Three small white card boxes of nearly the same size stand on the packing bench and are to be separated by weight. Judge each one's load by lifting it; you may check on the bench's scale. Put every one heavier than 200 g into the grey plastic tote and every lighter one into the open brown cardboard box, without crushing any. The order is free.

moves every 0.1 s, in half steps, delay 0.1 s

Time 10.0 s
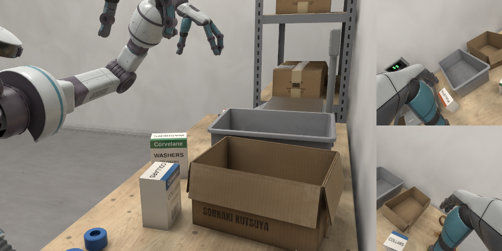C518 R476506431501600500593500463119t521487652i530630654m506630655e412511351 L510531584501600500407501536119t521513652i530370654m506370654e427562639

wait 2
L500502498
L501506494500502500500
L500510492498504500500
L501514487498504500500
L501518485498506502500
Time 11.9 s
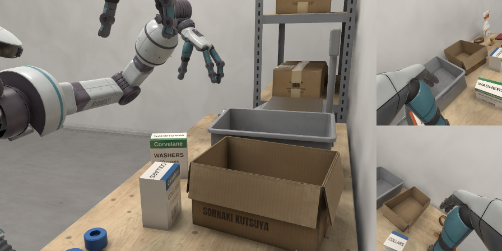C518 R476506431501600500593500463119t521487652i530630654m506630655e412511351 L509553556493599489421501562119t521514652i530370654m506370654e432576636

L480540418489524506500e525534482
L475538415489524506500e528534480
L470538410487524505500e531534475
L465536405487526507500e533534474
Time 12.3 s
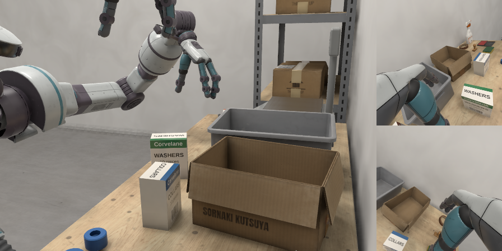C518 R476506431501600500593500463119t521487652i530630654m506630655e412511351 L504561538487598484433503574119t521514652i530370654m506370654e437582632

L461532404487526507500e535530472
L454528403487528507500e535526472
L446526403487528507500e536524470
L442524404489528506500e540520467
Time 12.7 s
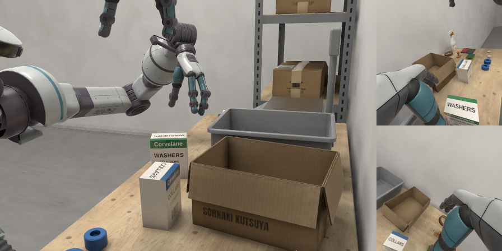C518 R476506431501600500593500463119t521487652i530630654m506630655e412511351 L495568518479596480449507586119t521514652i530370654m506370654e445587626

L437522407490530508500e540516467
L433518410490530508500e536510470
L432516414490528508500e536506468
L432516421491528506500e537504465
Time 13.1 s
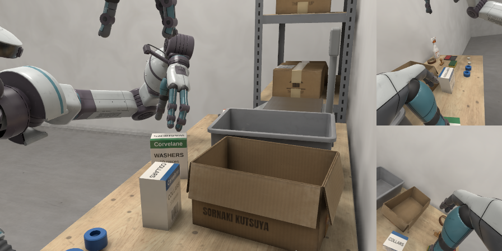C518 R476506431500600500593500463119t521487652i530630654m506630655e412511351 L481572498470593480468510594119t521514652i530370654m506370654e454589619

L437514428493526506500e538502467
L451512435495524503500e541498462
L467510442496524499500e542496458
L480508445497522495500e543496454
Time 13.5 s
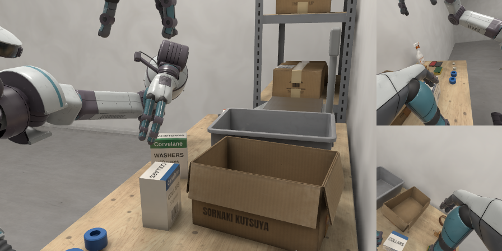C518 R476506431500600500593500463119t521487652i530630654m506630655e412511351 L469575483464592484487512598119t521514652i530370654m506370654e463589610

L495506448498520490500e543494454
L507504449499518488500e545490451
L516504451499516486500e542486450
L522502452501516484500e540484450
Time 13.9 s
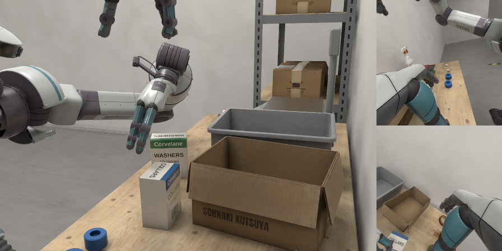C518 R476506431501600500593500463119t521487652i530630654m506630655e412511351 L469577473469594488502513599119t521514652i530370654m506370654e473587599

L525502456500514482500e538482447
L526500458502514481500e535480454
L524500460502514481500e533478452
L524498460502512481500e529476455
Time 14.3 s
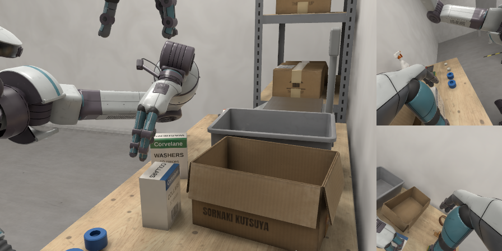C518 R476506431501600500593500463119t521487652i530630654m506630655e412511351 L474577464480598493515510598119t521514652i530370654m506370654e481583589

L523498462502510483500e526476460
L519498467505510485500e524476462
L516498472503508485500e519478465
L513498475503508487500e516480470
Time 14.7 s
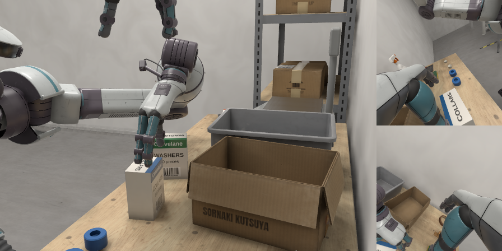C518 R476506431500600500593500463119t521487652i530630654m506630655e412511351 L479577456491600497524505597119t521514652i530370654m506370654e486578580

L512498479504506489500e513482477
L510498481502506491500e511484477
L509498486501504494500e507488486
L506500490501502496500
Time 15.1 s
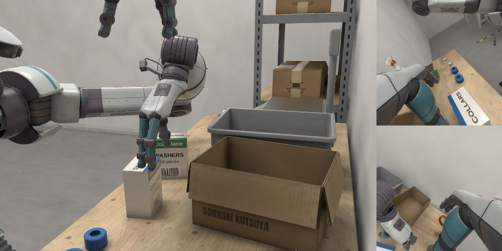C518 R476506431501600500593500463119t521487652i530630654m506630655e412511351 L482577452498600499528501596119t521514652i530370654m506370654e489574575

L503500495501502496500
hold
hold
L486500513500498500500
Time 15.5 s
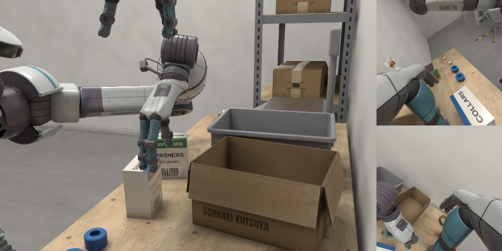C518 R476506431501600500593500463119t521487652i530630654m506630655e412511351 L483577451500600500529500596119t521514652i530370654m506370654e489574574

L471500529500496500500
L453500547500494500500
L445504557500490500500t500499500i500501500
L455528547500490500500e467502565
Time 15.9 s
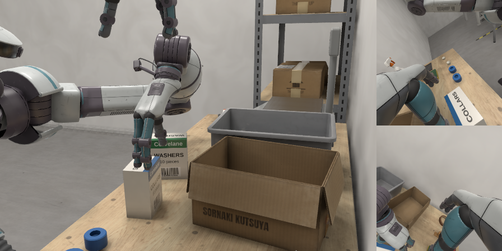C518 R476506431501600501593500463119t521487652i530630654m506630655e412511351 L476577458500600500526500597119t521514652i530370654m506370654e485574584

L473550526500492502500i500501500m500502500
L490558510t500497501i500503501m500501500
L498554502t500494501i500505501m500501500
L500540500i500506501m500504500
